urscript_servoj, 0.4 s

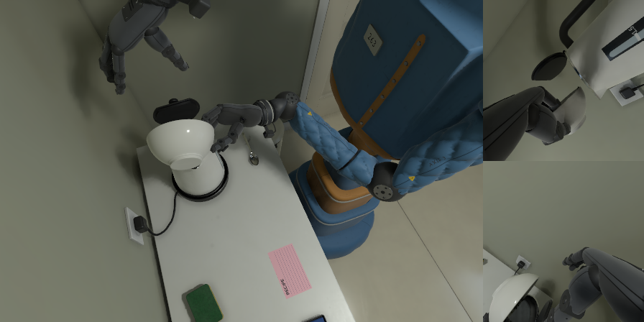R joints 102 10 -77 67 -116 88 -125, 614 -36 474, 0 0 -100, 100 0 0, 96, tips 17 -13 122, 29 106 124, 6 107 125, -18 107 121. L joints 27 1 -59 92 -74 -67 -3, 545 35 290, 71 70 9, -67 71 -23, 0, tips 17 -41 123, 24 -55 124, 6 -56 124, -14 -64 121. Torso joints 605. Camera 567 380 867, -11 -44 -89, -94 33 -4
servoj([1.7845, 0.1791, -1.3447, 1.1765, -2.0219, 1.5304, -2.1847]) # right
rq_move(0) # right
set_thumb([0.017, -0.013, 0.122]) # right
set_index([0.029, 0.106, 0.124]) # right
set_middle([0.006, 0.107, 0.125]) # right
set_ring([-0.018, 0.107, 0.121]) # right
servoj([0.4701, 0.0146, -1.0233, 1.5982, -1.2930, -1.1766, -0.0506]) # left
rq_move(255) # left
set_thumb([0.017, -0.041, 0.123]) # left
set_index([0.024, -0.055, 0.124]) # left
set_middle([0.006, -0.056, 0.124]) # left
set_ring([-0.014, -0.064, 0.121]) # left
set_torso([0.605])

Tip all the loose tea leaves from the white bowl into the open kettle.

servoj([1.7845, 0.1795, -1.3447, 1.1778, -2.0220, 1.5307, -2.1840]) # right
servoj([0.4952, -0.0007, -1.0697, 1.5268, -1.3687, -1.1928, -0.1373]) # left
set_thumb([0.023, -0.067, 0.109]) # left
set_index([0.023, -0.039, 0.116]) # left
set_middle([0.006, -0.048, 0.120]) # left
set_ring([-0.014, -0.060, 0.119]) # left
